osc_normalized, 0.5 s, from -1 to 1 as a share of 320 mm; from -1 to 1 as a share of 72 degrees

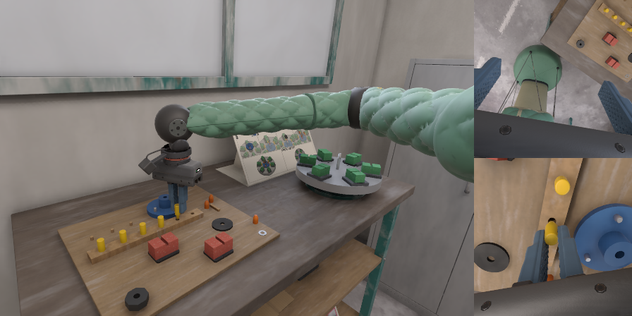R 661 -397 59, 0 0 -100, 99 10 0, 13. L 638 -24 531, 0 0 -100, 0 -100 0, 110. Camera 272 71 401, 42 -84 -33, -89 -46 4

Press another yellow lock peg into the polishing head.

[-0.199, -0.272, 0.174, 0.000, -0.005, -0.076, 0.88, -0.003, -0.001, 0.001, 0.000, 0.000, 0.000, -1.00]
